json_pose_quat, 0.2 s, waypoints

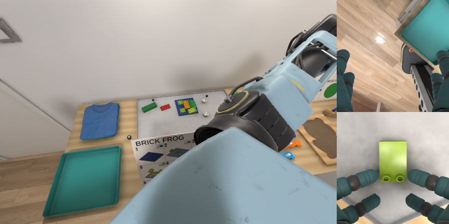R 92 -579 13, 0 0 -100, 26 -97 0, 32, tips 19 -24 109, 19 24 109, -19 24 109, -19 -24 109. L 456 340 370, 0 0 -100, 0 -100 0, 112, tips 19 66 131, 19 -66 131, -19 -66 131, -19 66 131. Base. Head -48 55. Camera 100 -55 677, 38 -43 -82, -74 -67 0
{"right": {"position": [0.092, -0.579, 0.013], "rotation": [0.001, -0.991, -0.131, 0.000], "gripper": 0.032, "thumb": [0.019, -0.024, 0.109], "index": [0.019, 0.024, 0.109], "middle": [-0.019, 0.024, 0.109], "ring": [-0.019, -0.024, 0.109]}, "left": {"position": [0.456, 0.340, 0.370], "rotation": [0.000, 1.000, 0.000, -0.001], "gripper": 0.112, "thumb": [0.019, 0.066, 0.131], "index": [0.019, -0.066, 0.131], "middle": [-0.019, -0.066, 0.131], "ring": [-0.019, 0.066, 0.131]}, "base": [0.000, 0.000, 0.000], "head": [-0.837, 0.959]}

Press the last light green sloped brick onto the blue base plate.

{"right": {"gripper": 0.030, "thumb": [0.019, -0.022, 0.109], "index": [0.019, 0.022, 0.109], "middle": [-0.019, 0.022, 0.109], "ring": [-0.019, -0.022, 0.109]}, "left": {"position": [0.455, 0.341, 0.370]}}
